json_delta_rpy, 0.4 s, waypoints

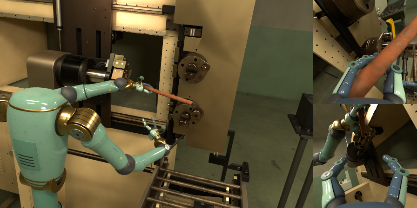R 445 -292 1169, 45 64 61, 89 -37 -27, 60, tips 0 -36 96, 0 36 96. L 518 -290 1315, 56 -81 -15, -76 -44 -48, 0, tips 0 19 96, 0 15 88. Camera -715 -600 1754, 90 21 -38, 26 -96 8

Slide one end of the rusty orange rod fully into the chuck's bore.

{"right": {"position": {"x": 0.0, "y": -0.2, "z": -0.1}, "thumb": {"thumb_x": 0.0, "thumb_y": 0.6, "thumb_z": -0.1}, "index": {"index_x": 0.0, "index_y": 0.5, "index_z": 0.1}}, "left": {"position": {"x": 0.1, "y": 0.7, "z": 1.5}, "rotation": {"roll": -0.4, "pitch": 0.6, "yaw": 0.0}, "thumb": {"thumb_x": 0.0, "thumb_y": -29.0, "thumb_z": -16.9}, "index": {"index_x": 0.0, "index_y": 19.1, "index_z": -23.7}}}
